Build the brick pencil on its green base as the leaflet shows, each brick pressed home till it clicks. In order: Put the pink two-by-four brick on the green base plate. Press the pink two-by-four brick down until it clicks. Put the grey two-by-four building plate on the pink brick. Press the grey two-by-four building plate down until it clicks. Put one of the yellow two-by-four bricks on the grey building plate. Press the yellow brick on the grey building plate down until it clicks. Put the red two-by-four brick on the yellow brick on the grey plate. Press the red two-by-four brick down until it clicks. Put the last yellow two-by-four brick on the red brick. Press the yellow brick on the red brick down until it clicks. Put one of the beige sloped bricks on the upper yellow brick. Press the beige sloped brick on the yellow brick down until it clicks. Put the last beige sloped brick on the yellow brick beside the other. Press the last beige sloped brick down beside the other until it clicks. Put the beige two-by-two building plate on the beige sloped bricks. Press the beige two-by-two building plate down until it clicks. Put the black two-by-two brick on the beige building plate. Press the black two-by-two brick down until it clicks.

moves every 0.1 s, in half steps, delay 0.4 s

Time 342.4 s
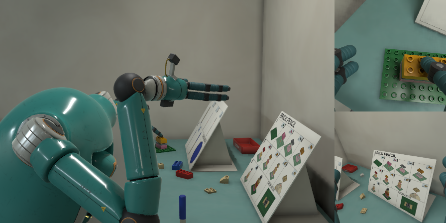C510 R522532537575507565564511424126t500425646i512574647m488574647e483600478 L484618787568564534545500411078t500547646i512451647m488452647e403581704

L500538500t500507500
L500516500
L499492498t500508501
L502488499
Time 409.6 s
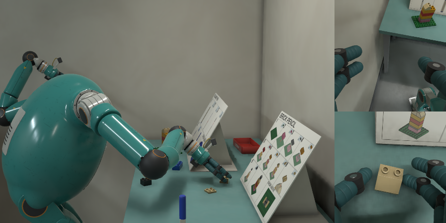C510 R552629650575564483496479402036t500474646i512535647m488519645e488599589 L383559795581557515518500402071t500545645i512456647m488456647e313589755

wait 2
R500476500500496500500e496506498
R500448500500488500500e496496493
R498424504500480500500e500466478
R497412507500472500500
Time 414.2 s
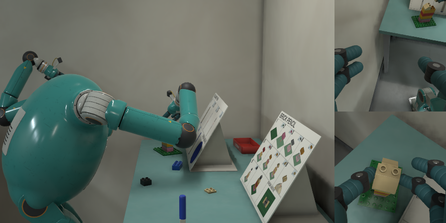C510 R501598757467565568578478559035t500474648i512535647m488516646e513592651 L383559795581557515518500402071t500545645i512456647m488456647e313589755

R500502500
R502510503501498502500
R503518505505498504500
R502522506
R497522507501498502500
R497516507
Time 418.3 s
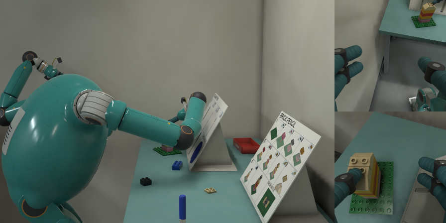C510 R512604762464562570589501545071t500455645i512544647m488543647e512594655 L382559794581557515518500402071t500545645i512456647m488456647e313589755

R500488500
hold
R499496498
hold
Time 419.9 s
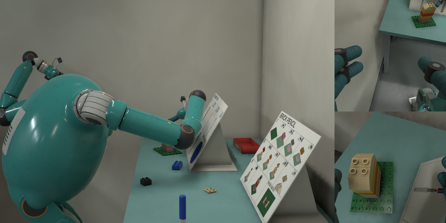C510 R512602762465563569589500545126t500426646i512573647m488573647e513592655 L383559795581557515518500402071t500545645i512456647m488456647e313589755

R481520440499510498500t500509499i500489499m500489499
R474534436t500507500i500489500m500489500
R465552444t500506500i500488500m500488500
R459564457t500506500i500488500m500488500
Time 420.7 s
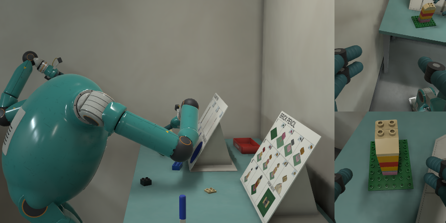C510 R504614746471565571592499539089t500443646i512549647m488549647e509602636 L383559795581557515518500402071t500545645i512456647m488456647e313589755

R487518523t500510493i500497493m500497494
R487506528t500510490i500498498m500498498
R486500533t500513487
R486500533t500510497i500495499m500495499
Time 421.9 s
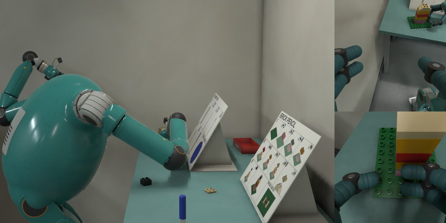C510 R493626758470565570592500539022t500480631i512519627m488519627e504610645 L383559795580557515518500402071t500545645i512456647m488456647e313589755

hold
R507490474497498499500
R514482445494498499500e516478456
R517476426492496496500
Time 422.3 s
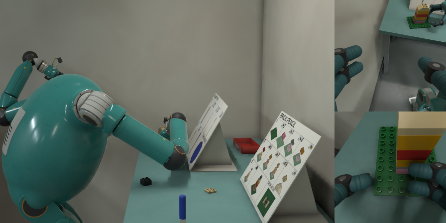C510 R493626758470565570592500539042t500470629i512528630m488529631e504610645 L383559795581557515518500402071t500545645i512456647m488456647e313589755

R519474417491496497500
R522474411488496496500
R523476405488496496500
R523478402488496496500
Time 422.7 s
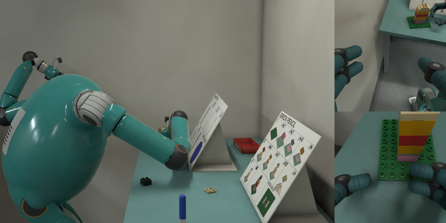C510 R496622745471568567591499541042t500469629i512529631m488529631e507606637 L383559794581557515518500402071t500545645i512456647m488456647e313589755

R523480402487494495500
R523482402487494495500
R523484402487496495500
R525484401488496493500
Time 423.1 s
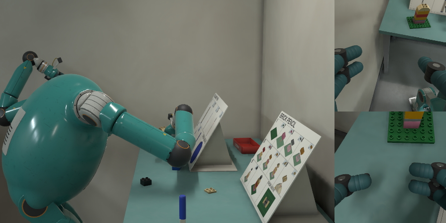C510 R500618727471574561590500543042t500470629i512529631m488529631e508599621 L383559795581557515518500402071t500545645i512456647m488456647e313589755

R528486402487496495500
R528488402486498493500
R529490403486498493500
R529492403486498493500
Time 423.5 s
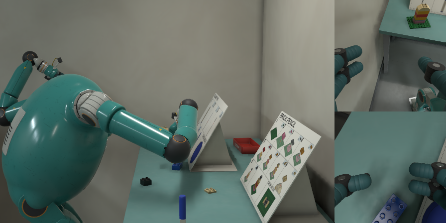C510 R506614702474581552589499546042t500470629i512529631m488529631e505590605 L383559795581557515518500402071t500545645i512456647m488456647e313589755

R532494404486500493500
R533498403483500492500
R536502403482500491500
R538504407480502492500
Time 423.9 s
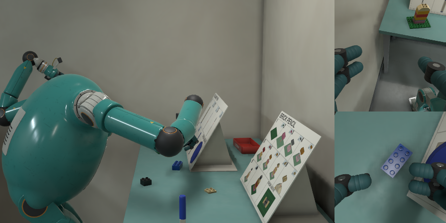C510 R512612683478587544588499547042t500470629i512529631m488529631e498579590 L383559795581557515518500402071t500545645i512456647m488456647e313589755

R540508406479502490500
R541512407478502488500
R542516412478504488500
R544522415476504490500
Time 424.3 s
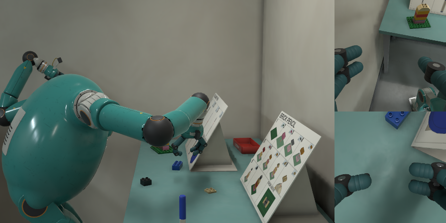C510 R519612662484593532589500546042t500470629i512529631m488529631e490568580 L383559795581557515518500402071t500545645i512456647m488456647e313589755

R543526418475502488500
R536528428478502488500
R531530438481502489500
R523534458486500493500
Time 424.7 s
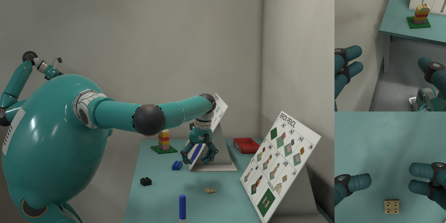C510 R530616640493599514590500544042t500470629i512529631m488529631e485560576 L383559795581557515518500402071t500545645i512456647m488456647e313589755

R514534474489500495500
R507522488
R502508496
hold
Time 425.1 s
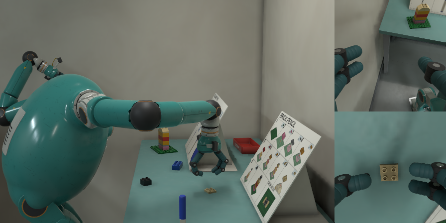C510 R536623628499600502590500544042t500470629i512529631m488529631e483558575 L383559795581557515518500402071t500545645i512456647m488456647e313589755

hold
R498514497
R494528492
R496534493
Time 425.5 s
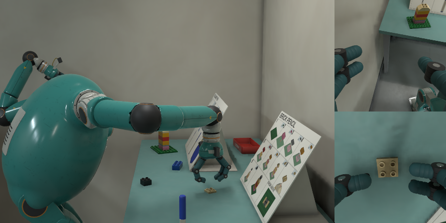C510 R537625626500600500590500543042t500470629i512529631m488529631e483559575 L383559795581557515518500402071t500545645i512456647m488456647e313589755

R499532498
R500526500
R500516500
hold
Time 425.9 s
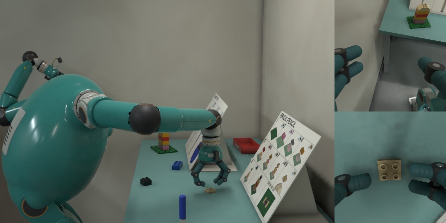C510 R536630625500600500590500543042t500470629i512529631m488529631e483561574 L383559795581557515518500402071t500545645i512456647m488456647e313589755

R500502500
hold
hold
Rt500507500i500495500m500495500
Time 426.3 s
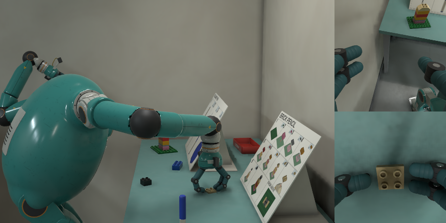C510 R536634625500600500590500543042t500470629i512529631m488529631e483563574 L383559795581557515518500402071t500545645i512456647m488456647e313589755

hold
Ri500495500m500495500
Ri500495500m500495500
Ri500495500m500495500
Rt500501500i500495500m500495500
Rt500498500i500499500m500499500
Rt500500499i500499499m500499499
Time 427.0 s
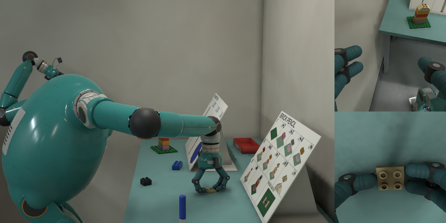C510 R536634625500600500590500543031t500476629i512524631m488524631e483563574 L383559795581557515518500402071t500545645i512456647m488456647e313589755

Rt500502499
hold
Rt500504499i500498499m500498499
hold
Ri500497500m500497500
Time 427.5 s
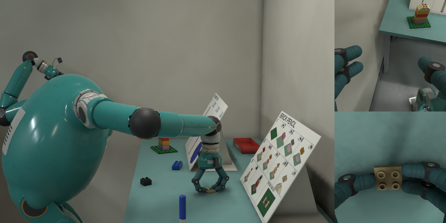C510 R536634625500600500590500543026t500477629i512520630m488520630e483563574 L383559795581557515518500402071t500545645i512456647m488456647e313589755

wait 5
R500494500
R500486500
R500480500t500504499i500497499m500497499
R499476503
R495474513t500505499i500496499m500496499
R489470527498502501500t500505498i500495498m500495498
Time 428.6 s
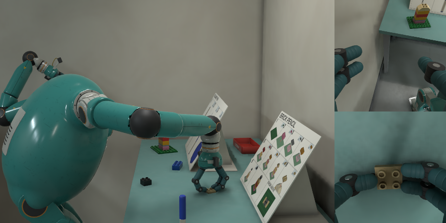C510 R536633625500600500590500543025t500477629i512520631m488520631e483562574 L383559795580557515518500402071t500545645i512456647m488456647e313589755

R480466545498504501500
R471466561500504500500
R464464572500504500500
R458464581500506500500
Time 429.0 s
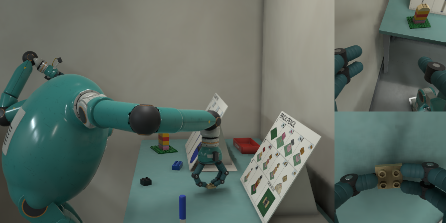C510 R535627627500600500590500543025t500477630i512519631m488519631e483560575 L383559795581557515518500402071t500545645i512456647m488456647e313589755

R454468589501506502500
R451472591504506502500t500506497i500495498
R452474593507506503500e551528557
R453478595508506504500e551510562
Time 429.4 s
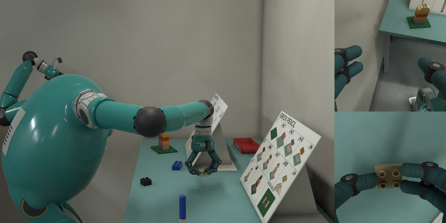C510 R529620641500600499592500540025t500477630i512519631m488519631e489565579 L383559795580557515518500402071t500545645i512456647m488456647e313589755

R456484595508504504500e551506565
R457488597508504504500e550502570
R459490597511504505500e546508575
R464490597511502505500
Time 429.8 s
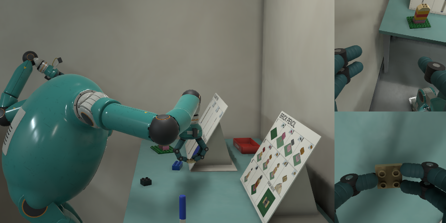C510 R518614661499600502593500536025t500477630i512519631m488519631e501571591 L383559795580558515518500402071t500545645i512456647m488456647e313589755

R468494599509500503500
R473492603508502502500e534504593
R476492603507502503500e529488594
R480490603e524490600
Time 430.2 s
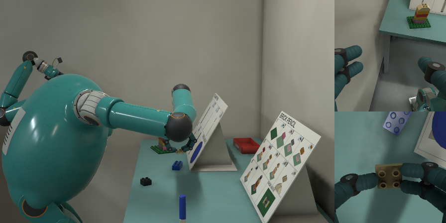C510 R509611683496600509594501533025t500477630i512519631m488519631e511574608 L383559795580558515518500402071t500545645i512456647m488456647e313589755

R482490606503500501500e517498607
R484488605e509496607
R487486605
R490482603499500498500
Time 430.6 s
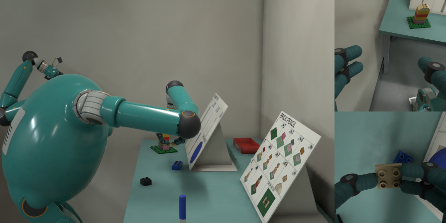C510 R503609705494599513595501532025t500477630i512519631m488519631e518574630 L383559795580558515518500402071t500545645i512456647m488456647e313589755

R491480605495500496500
R491480605492500496500
R490478603492498496500e471442607
R490478600492500496500e462436601
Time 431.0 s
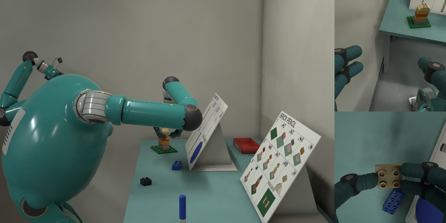C510 R500606728494599514595502532025t500477630i512519631m488519631e518571654 L383559795580558515518500402071t500545645i512456647m488456647e313589755

R494480591491500494500e453452595
R493486579492500496500e448468588
R496504558493500497500
R497516536495500496500
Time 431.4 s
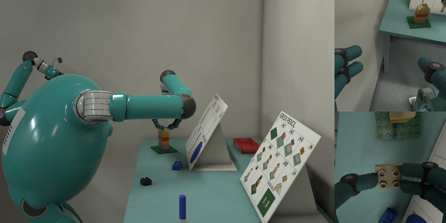C510 R497601754496600506595502532025t500477630i512519631m488519631e512561679 L383559795580558515518500402071t500545645i512456647m488456647e313589755

R501516516
hold
hold
hold
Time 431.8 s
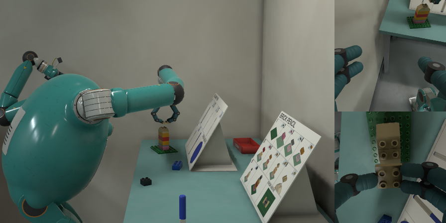C510 R496602767498600499595502532025t500477630i512519631m488519631e502557694 L383559795580558515518500402071t500545645i512456647m488456647e313589755

R492502510505498497500
R486506519507496496500
R487508516
R494508509502498499500
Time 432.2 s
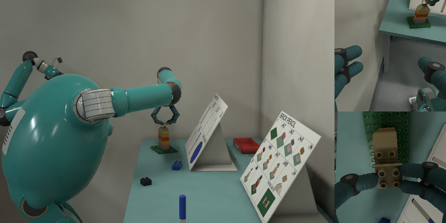C510 R496602767499600500595501533025t500477630i512519631m488519631e502557694 L383559795580557515518500402071t500545645i512456647m488456647e313589755

R498508504
R498508501
R500510500
R500510500
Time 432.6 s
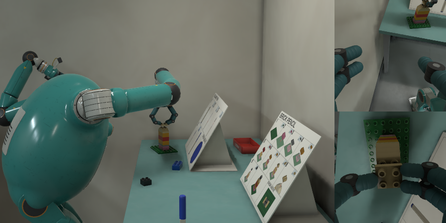C510 R494603770501600503594498534025t500477630i512519631m488519631e500558696 L383559795581557515518500402071t500545645i512456647m488456647e313589755

hold
hold
R500502500t500503499i500497499m500497499
R500500500t500500501i500499500m500499500
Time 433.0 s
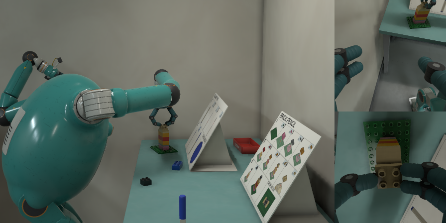C510 R494605771501600503594498535025t500477630i512519631m488519631e501559695 L383559795581557515518500402071t500545645i512456647m488456647e313589755

R500498500t500498500i500502500m500502500
Rt500497500i500503500m500503500
R500496500t500495500i500506500m500506500
R500494500t500489501i500513501m500513501
R500486500t500487508i500519513m500519513
R500480500t500484515i500515514m500515514
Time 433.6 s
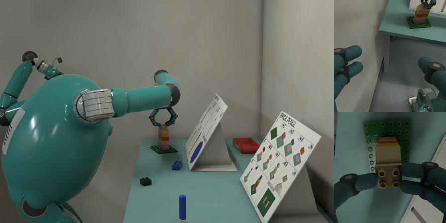C510 R494605771501600503594498535028t500476630i512521631m488521631e501559696 L383559795581557515518500402071t500545645i512456647m488456647e313589755

R500486500
Rt500494507i500505505m500505505
R500500500i500503502
hold
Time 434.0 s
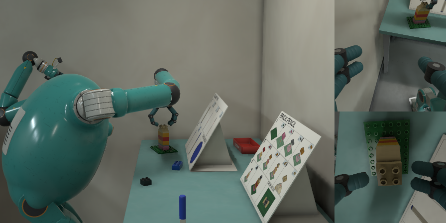C510 R494602771501600503594498535061t500461638i512539642m488539642e500557696 L383559795581557515518500402071t500545645i512456647m488456647e313589755

hold
R504480502499500498500
R512464504499500496500
R528470510501500494500
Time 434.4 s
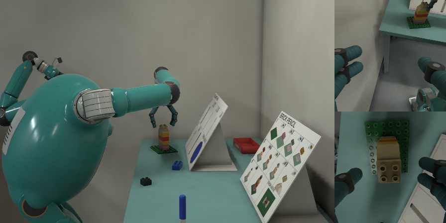C510 R494602771501600503594498535072t500455646i512544646m488544647e500557696 L383559795581557515518500402071t500545645i512456647m488456647e313589755

R541488514502500492500
R543502514502500492500
R537508511502500492500
R520512508
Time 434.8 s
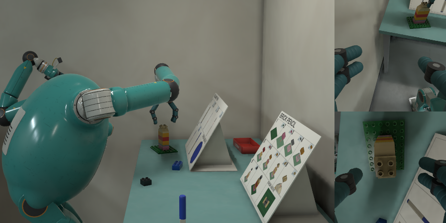C510 R497596772504600503594495535072t500455646i512544646m488544647e499553697 L383559795581557515518500402071t500545645i512456647m488456647e313589755

R505514504
R501520502
R500524500
R500526500
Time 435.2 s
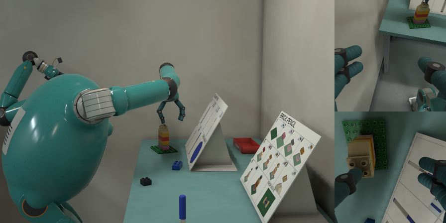C510 R505598774509600504593491535072t500455646i512544646m488544647e498553698 L383559795580557515518500402071t500545645i512456647m488456647e313589755

R500530500
hold
R503522501t500498501
R503504501t500497502e503492498
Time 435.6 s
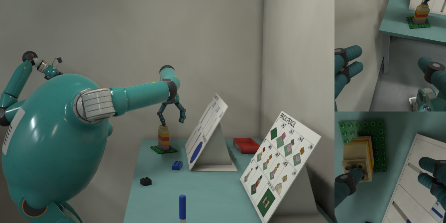C510 R505601774508600504593491535071t500456645i512544646m488544647e498555698 L383559794581557515518500402071t500545645i512456647m488456647e313589755

R503486501t500496502
R501484502
R498488501
Rt500501499
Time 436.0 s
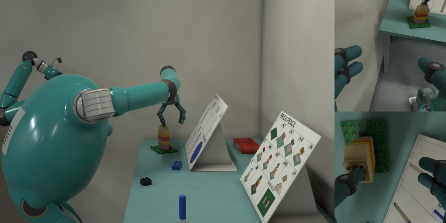C510 R504601774507600503593493535071t500457645i512544646m488544647e498554699 L383559794580558515518500402071t500545645i512456647m488456647e313589755

hold
R502496499
R501478494507498503500
R497460485513494505500
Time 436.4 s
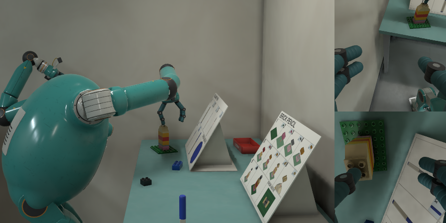C510 R504598774509600504593491535074t500453646i512544646m488544647e498553698 L383559795581557515518500402071t500545645i512456647m488456647e313589755

R495462460521488510500
R490472435526484514500
R485482409527482515500
R482488394527482515500
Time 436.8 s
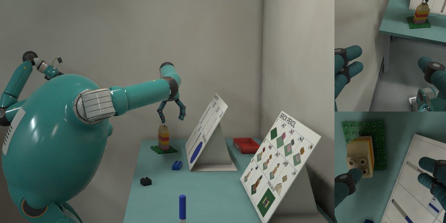C510 R504594773507599509593490536073t500454645i512544646m488544647e501551695 L383559795581557515518500402071t500545645i512456647m488456647e313589755

R480494391524484515500
R480498391523486513500e529542367
R481502392521488513500
R481504390519488511500
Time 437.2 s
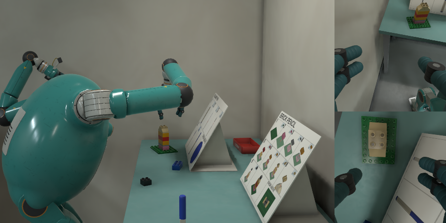C510 R501589755496595530588490546073t500454645i512544646m488544647e516559669 L383559795581557515518500402071t500545645i512456647m488456647e313589755

R481506390518488509500
R480510391516488509500
R481512392516490509500
R482512394516490509500
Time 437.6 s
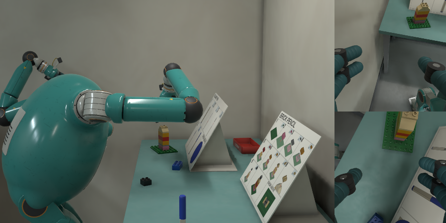C510 R497589732486588545585488552073t500454645i512544646m488544647e519568640 L383559795581557515518500402071t500545645i512456647m488456647e313589755

R482514394514490507500
R481518397512492507500
R486518411509494506500e417476380
R488514428509494506500
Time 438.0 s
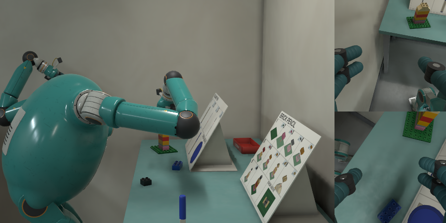C510 R493591709478581554581485556073t500454645i512544646m488544647e511574609 L383559795581557515518500402071t500545645i512456647m488456647e313589755

R489512437508496504500
R488516438507496503500e428498440
R488518436507496503500e431538455
R489518437505496504500e433560461
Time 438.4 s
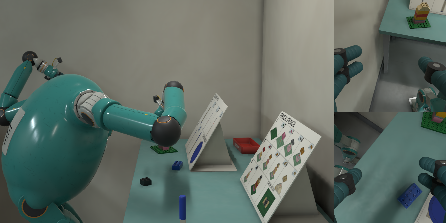C510 R489594689472575559579483559073t500454645i512544646m488544647e494571584 L383559794581557515518500402071t500545645i512456647m488456647e313589755

R489522430505496504500e426566465
R486530415507496503500
R482540406508496504500
R482548406507496503500
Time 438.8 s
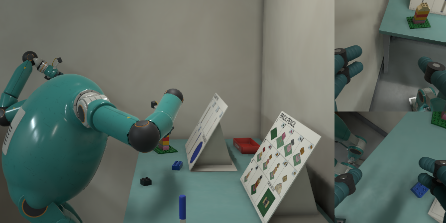C510 R486597676469572563578481560073t500454645i512544646m488544647e478576572 L383559795581557515518500402071t500545645i512456647m488456647e313589755

R485554416507496503500
R487558431504496502500
R491558451502496503500
R494556470
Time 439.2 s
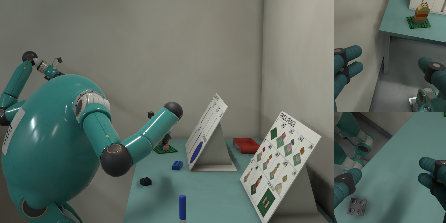C510 R482607654466566566576478561073t500454645i512544646m488544647e455593566 L383559794581557515518500402071t500545645i512456647m488456647e313589755

R498542487500498500500
R499522496
hold
hold
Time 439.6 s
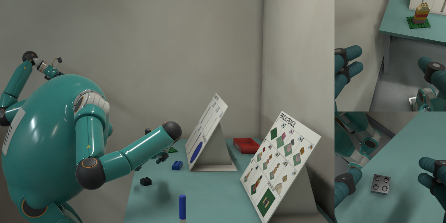C510 R480617645463564567575478562073t500454645i512544646m488544647e441600566 L383559795581557515518500402071t500545645i512456647m488456647e313589755

hold
R494514506499500503500
R490530509499498503500
R491538508
R497538502
